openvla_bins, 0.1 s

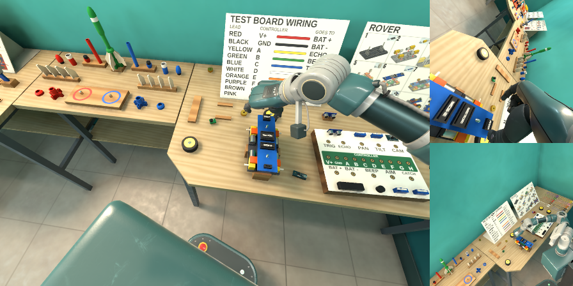R 143 -91 566, 21 20 96, -94 -23 25, 44, tips 15 6 124, 15 87 125, 7 43 74, -10 40 66, -22 39 60. Base. Head 28 58. Camera 1347, 0 -53 -85

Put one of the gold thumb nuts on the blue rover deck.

124 115 143 117 132 152 118 128 128 128 128 128 128 128 128 128 128 128 128 128 128 128 128 128 128 128 128
